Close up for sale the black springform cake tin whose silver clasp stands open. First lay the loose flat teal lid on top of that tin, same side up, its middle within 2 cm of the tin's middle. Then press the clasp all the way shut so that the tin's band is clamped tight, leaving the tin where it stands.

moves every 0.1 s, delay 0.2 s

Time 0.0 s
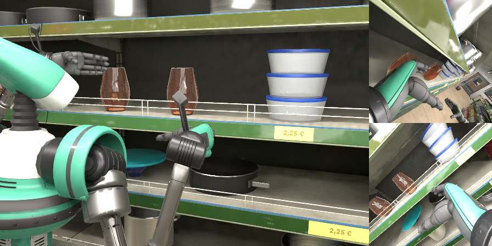C509 R498544472448516584584492553096t515488623i521606624m504606625r487607622l472604602e474619418 L426499540580512441441503420096t515512623i521394624m504394625r487393622l472396602e324563566

hold
R500500500499497504500t500506501i500494501m500494500r500494500l500496502
R500500500498492509500t500511501i500489501m500488500r500488500l500491504
R500500501497489513500t500511501i500488501m500488500r500488500
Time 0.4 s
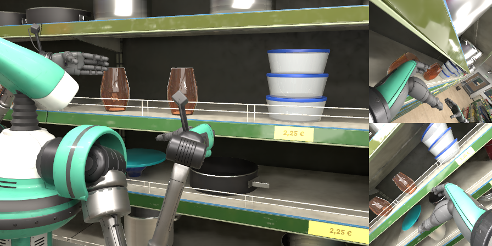C509 R498544472448516584584492553096t515488623i521605624m504606625r487607622l472604602e474619418 L426499540580512441441503420096t515512623i521394624m504394625r487393622l472396602e324563566

R500500501497488515500t500512500i500488500m500488500r500488500
R499500501497488515500t500512500i500489500m500488500r500488500l501495503
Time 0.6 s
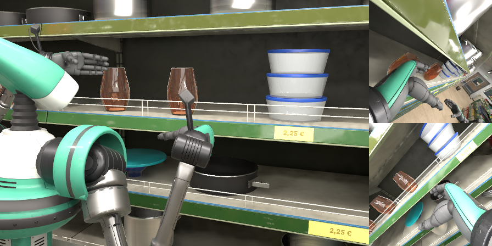C509 R498544472442513580581499559086t515496624i521597626m504598625r488598622l472598605e474618417 L426499541580512441441503420096t515512623i521394624m504394625r487393622l472396602e324563566

R499500501497488515500t500512500i500489500m500488500r500488500l501491503
R499500501497488515500t500513500i500489500m500488500r500488500l500486503
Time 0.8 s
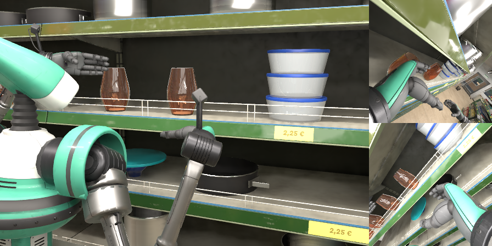C509 R498544472434509574575509566073t515502624i521590626m504591625r488591622l472596606e476616415 L426499540580512441441503420096t515512623i521394624m504394625r487393622l472396602e324563566

R499501501497488515500t500511500i500488500m500488500r500488500l500484501
R499502502497489515500t500510500i500488500m500488500r500488500l500488500
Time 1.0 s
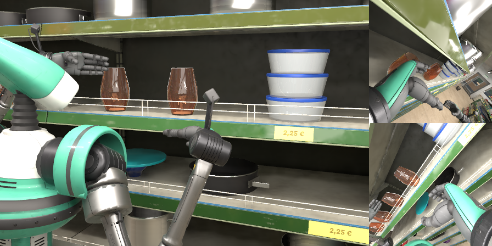C509 R497544472427503568568518571058t515510624i521583626m504583625r488583622l473590609e477615414 L426499541580512441441503420096t515512623i521394624m504394625r487393622l472396602e324563566

R499503504496490515500t500509500i500494500m500495500r500495500l500490500
R499506507494492515500t500502500i500496500m500495500r500496500l500495500e498494492
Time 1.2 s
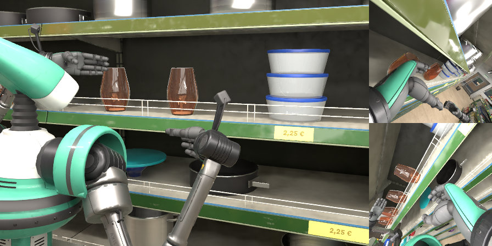C509 R497543472421497562559527576044t515517624i521576626m504576625r488576622l472579609e478613413 L426499541580512441441503420096t515512623i521394624m504394625r487393622l472396602e324563566

R499509511493495515500t500503500i500498500m500498500e494493490
R499512515491498515500t500502499i500496499
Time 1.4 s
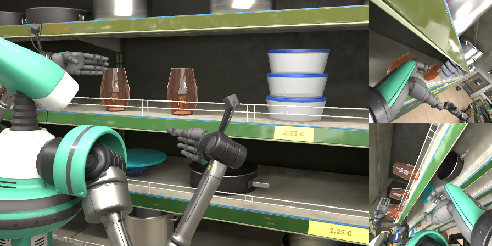C509 R496544472418490556550535579034t515522624i521571626m504572625r488572622l472574609e479612412 L426499541580512441441503420096t515512623i521394624m504394625r487393622l472396602e324563566

R499514518490499515500t501513497i500492498m500496499
R500515519489500516500t500503500i500498500m500499500
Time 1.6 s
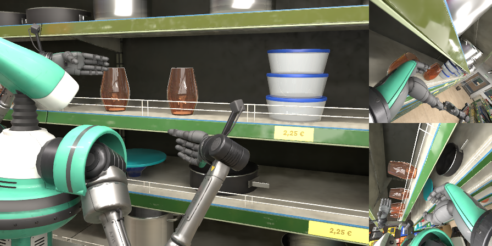C509 R496546475418485555543545578032t515522624i521570626m504570625r488570622l473572609e478611410 L426499541580512441441503420096t515512623i521394624m504394625r487393622l472396602e324563566

R500515519489500516500t500499501i500503501
R500515519488500516500i500505501m500502500
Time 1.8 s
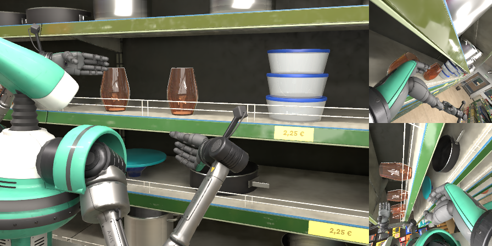C509 R496549479419480555537555575023t516529623i521565624m504568625r488570622l473572609e476610408 L426499540580512441441503420096t515512623i521394624m504394625r487393622l472396602e324563566

R499515519488500515500m500501500
R499515519489500515500
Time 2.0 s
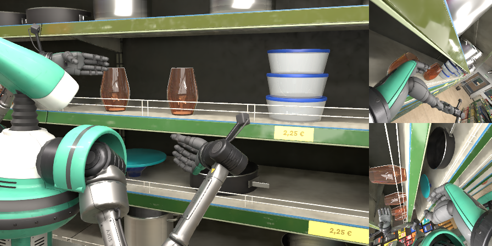C509 R496551483422475557531565570027t515527624i521568625m504568625r488570622l473572609e475609406 L426499541580512441441503420096t515512623i521394624m504394625r487393622l472396602e324563566

R499515519489500515500t500499500e500488490
R499515519489500516500
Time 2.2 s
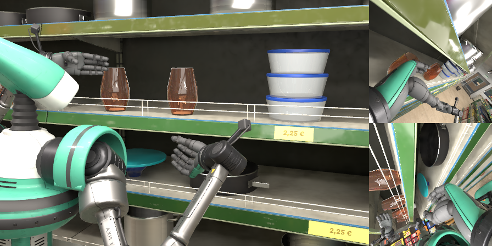C509 R496554487424472559523573564029t515525624i521569625m504569625r488570622l473572609e475607405 L426499540580512441441503420096t515512623i521394624m504394625r487393622l472396602e324563566

R499515518488500516500
R499515518489500515500
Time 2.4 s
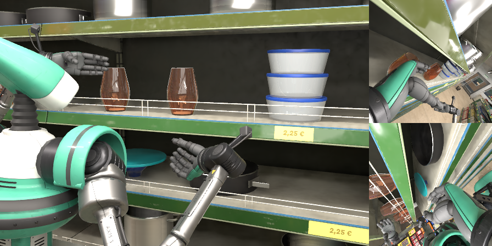C509 R496557491427469561514580558030t515525624i521569625m504569625r488570622l473572609e475605403 L426499541580512441441503420096t515512623i521394624m504394625r487393622l472396602e324563566

R499515519489500515500
R499515519489500515500
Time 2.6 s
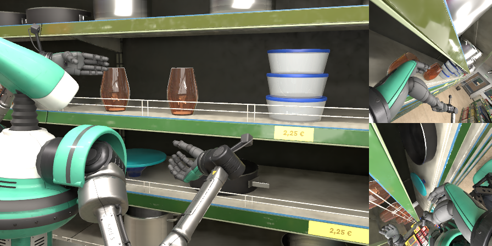C509 R496560495431466564505586551030t515524624i521570625m504569625r488570622l473572609e476603401 L426499540580512441441503420096t515512623i521394624m504394625r487393622l472396602e324563566

R499514519488500515500
R499513521489500514500e514486497
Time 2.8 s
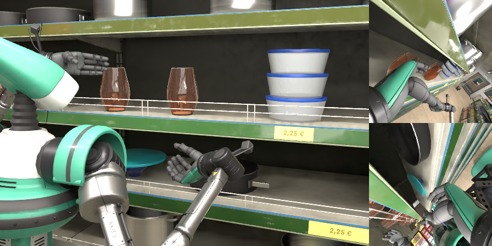C509 R495563499434464566496590544030t515524624i521570625m504569625r488570622l473572609e477601400 L426499540580512441441503420096t515512623i521394624m504394625r487393622l472396602e324563566

R497511525491501512500e515486498
R495510531494502508500e518488502
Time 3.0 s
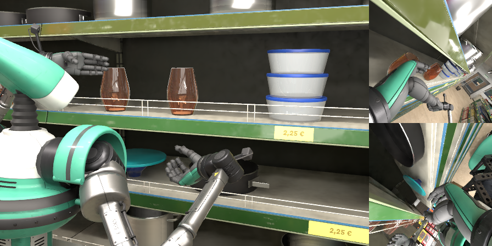C509 R495566503438463569486592536030t515524624i521570625m504569625r488570622l473572609e479598400 L426499541580512441441503420096t515512623i521394624m504394625r487393622l472396602e324563566

R492507537496504504500
R490505542498504501500
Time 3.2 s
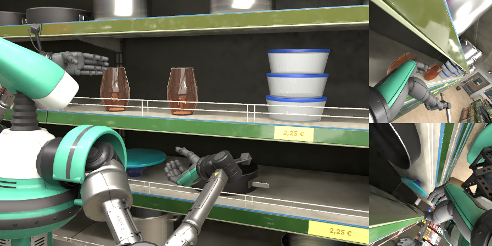C509 R495568508441462572479593531030t515524624i521570625m504569625r488570622l473572609e483595400 L426499540580512441441503420096t515512623i521394624m504394625r487393622l472396602e324563566

R490504544499504499500
R490504545499505499500
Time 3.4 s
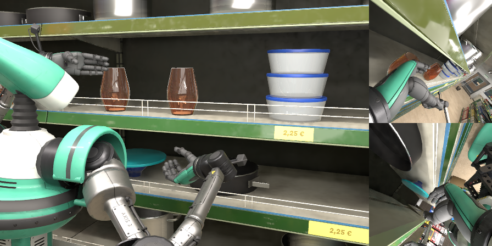C509 R493570516444463574477593529030t515524624i521570625m504569625r488570622l473572609e487593401 L426499540580512441441503420096t515512623i521394624m504394625r487393622l472396602e324563566

R490504545499505499500e533479517
R489503545499505499500e535474521
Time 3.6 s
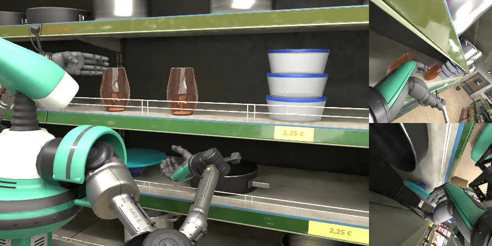C509 R491571525445464575479593530030t515524624i521570625m504569625r488570622l473572609e493591404 L426499541580512441441503420096t515512623i521394624m504394625r487393622l472396602e324563566

R490503545499505499500
R492502534499504499500
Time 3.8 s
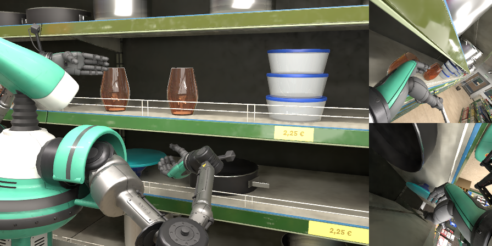C509 R488572535448464577480593530030t515524624i521570625m504569625r488570622l473572609e499587408 L426499540580512441441503420096t515512623i521394624m504394625r487393622l472396602e324563566

R496501516
hold
